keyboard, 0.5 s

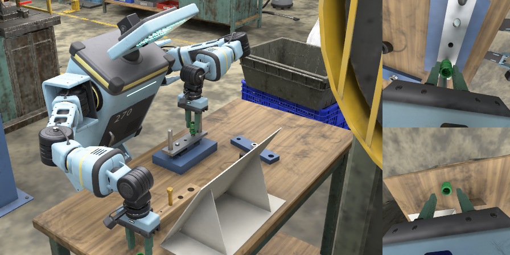R -144 870 978, 0 100 -1, -83 0 57, 49. L 0 825 1613, 0 100 -1, -79 0 61, 29. Base. Camera 940, 0 46 89, 100 1 0

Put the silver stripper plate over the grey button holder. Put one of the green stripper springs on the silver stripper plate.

R> a1 f29 z7 L> f7 x29
